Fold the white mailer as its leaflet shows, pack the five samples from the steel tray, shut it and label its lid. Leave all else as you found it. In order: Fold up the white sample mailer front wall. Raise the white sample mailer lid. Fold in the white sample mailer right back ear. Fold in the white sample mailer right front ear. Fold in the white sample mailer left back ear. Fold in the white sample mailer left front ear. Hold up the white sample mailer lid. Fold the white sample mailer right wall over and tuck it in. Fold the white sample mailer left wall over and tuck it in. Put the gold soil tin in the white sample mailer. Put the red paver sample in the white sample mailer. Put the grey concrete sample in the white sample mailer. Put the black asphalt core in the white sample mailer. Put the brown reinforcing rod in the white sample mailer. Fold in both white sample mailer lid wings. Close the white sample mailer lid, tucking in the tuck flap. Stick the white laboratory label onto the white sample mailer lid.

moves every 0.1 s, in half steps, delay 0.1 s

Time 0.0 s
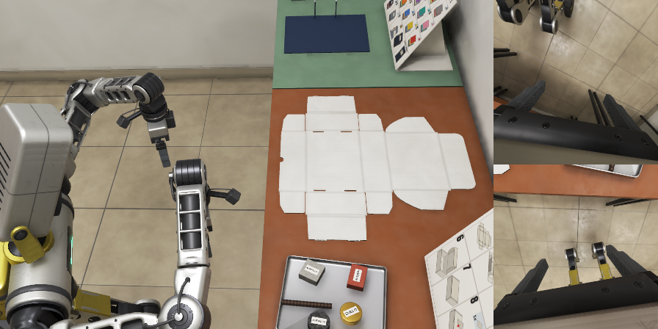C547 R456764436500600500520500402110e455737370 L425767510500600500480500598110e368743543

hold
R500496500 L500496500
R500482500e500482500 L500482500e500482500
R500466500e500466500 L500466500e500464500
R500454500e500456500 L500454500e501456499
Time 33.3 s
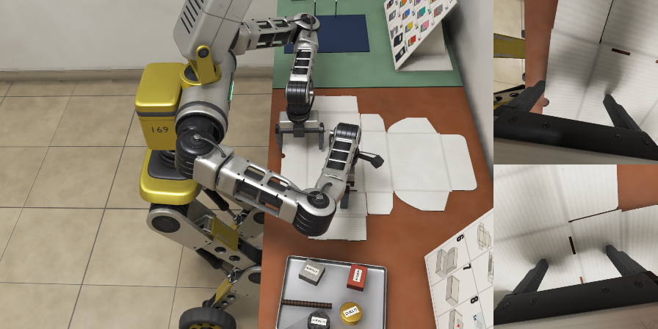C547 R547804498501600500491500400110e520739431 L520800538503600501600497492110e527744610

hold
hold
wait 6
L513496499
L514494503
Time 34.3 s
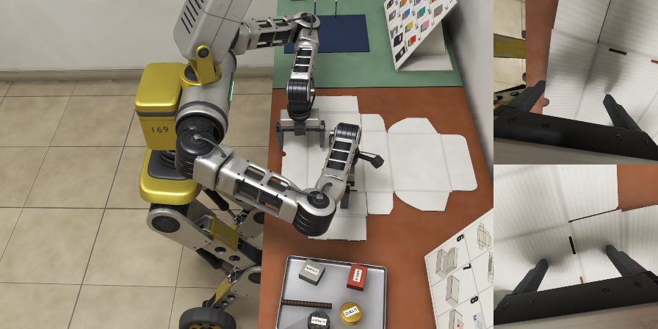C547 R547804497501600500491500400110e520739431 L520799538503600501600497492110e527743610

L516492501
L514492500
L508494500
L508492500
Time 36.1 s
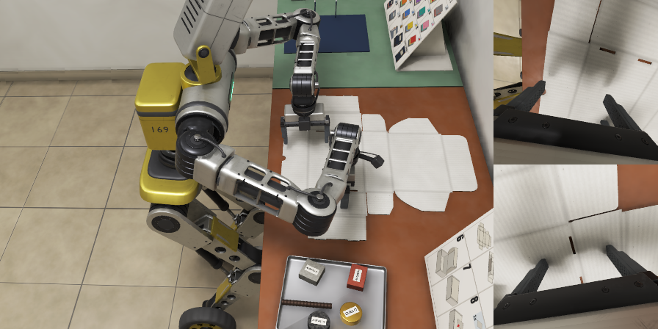C547 R547804498501600500491500400110e520739431 L524794539505600500600495493110e527740611

Re496498504 Le497486500
Re496494504 Le496484501
Re496492507 Le494480500
Re496492507 Le494482500
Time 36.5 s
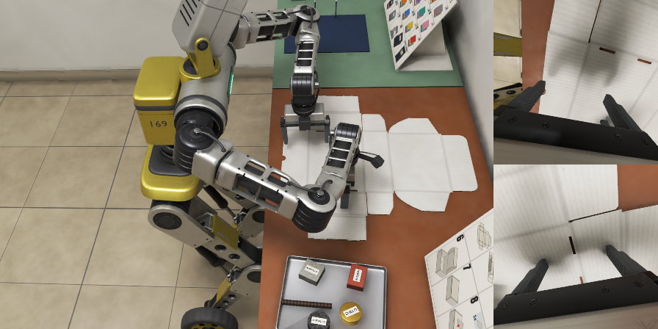C547 R547804498501600500491500400110e520736432 L524794539505600500600495493110e527737611

Re494492508 Le494480500
Re494492508 Le494480500
Re494494508 Le494482500
R493526499e496498507 Le496486499
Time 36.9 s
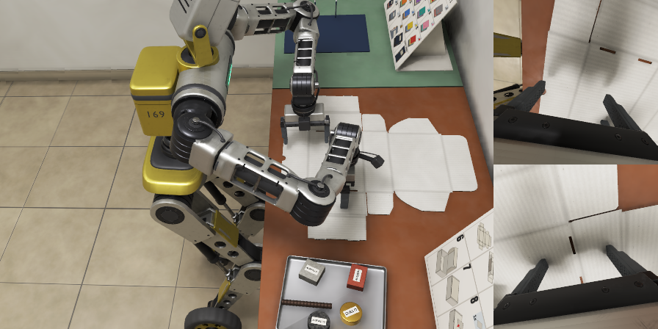C547 R547804498501600500491500400110e519732433 L524794539505600500600495493110e525732610

Re496502504 L503500500e497490500
Le499494501
hold
hold
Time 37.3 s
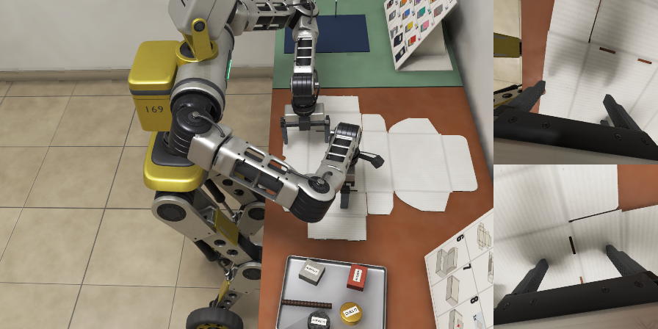C547 R547804498501600500491500400110e519730434 L524794539505600500600495493110e525731610

hold
R494522500 L490500499500500494500
R493520499 L479500498499500490500
R487518499 L475500500500500489500
R480518500 L475498500500500489500
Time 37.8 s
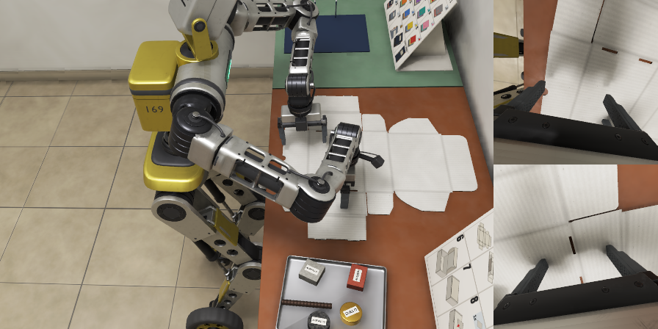C547 R547804498501600500491500400110e519730433 L521794539510600499599490493110e525732610

R472516500 L473498498499500487500
R469516500 L472500500497500489500
R467516501 L475500500499500490500
R469516500 L475500500499500490500
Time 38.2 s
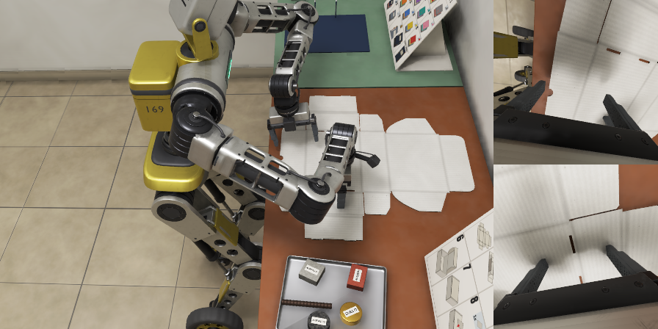C547 R544804498501600500492500400110e518730432 L515794539519598498598481493110e524735608

R467516498 L473504501501500493500
R467516498 L472508503
R469516500 L475510500500500500500
R469516500 L473512501
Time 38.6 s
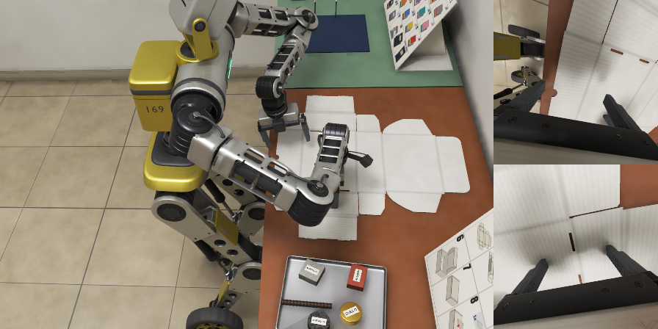C547 R539804498502600500493500400110e518731431 L508795539523597498597477493110e524739606

R467516498 L473512501
R467516498 L475512500
R476516498 L484508501
hold
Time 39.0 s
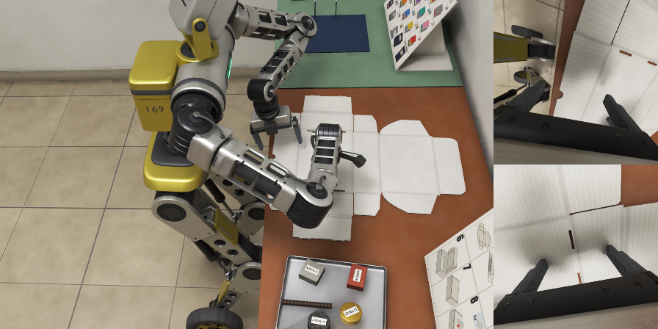C547 R535804498501600500493500400110e517731430 L504797539523597498597477493110e523742605

L500500500
hold
R490516499
R490518499
R489520500
R484520499500498503500
R479520498
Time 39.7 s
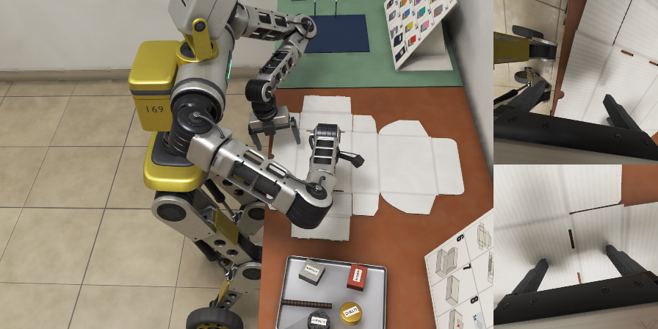C547 R534804498502600500494500400110e517731430 L504797539523597498597477493110e523742605

R476520498
R475522500500498503500
R473520498501496504500
R473520498500496506500
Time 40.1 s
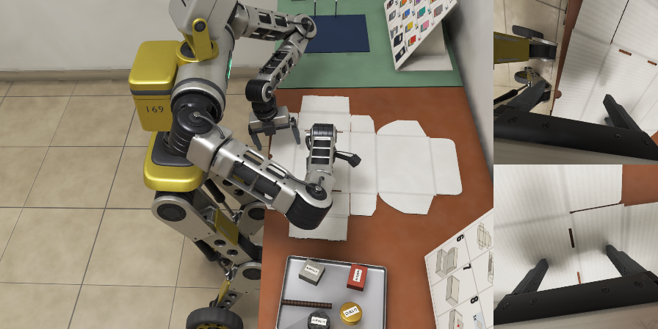C547 R532804499502600500495500400110e516732430 L504797539523597498597477493110e523742605

R475520500 L500500500
R473520498500496503500
R473520498
R476520498
